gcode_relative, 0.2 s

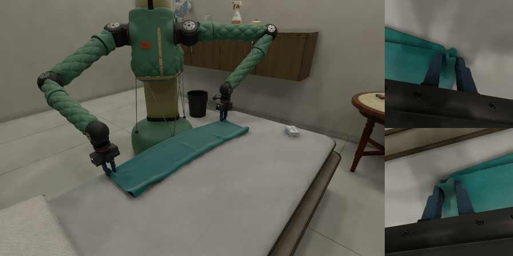R 839 -150 17, -5 5 -100, -71 70 7, 22. L 300 459 17, 4 -6 -100, -56 82 -7, 24. Camera 1639 200 614, -90 3 -44, 4 100 -2

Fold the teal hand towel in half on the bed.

T1 G91 G1 X0.1 Y0.0 Z0.0 A0.3 B0.3 C0.0 S19.3
T2 G91 G1 X0.1 Y0.0 Z-0.5 A0.0 B0.0 C-0.2 S20.6
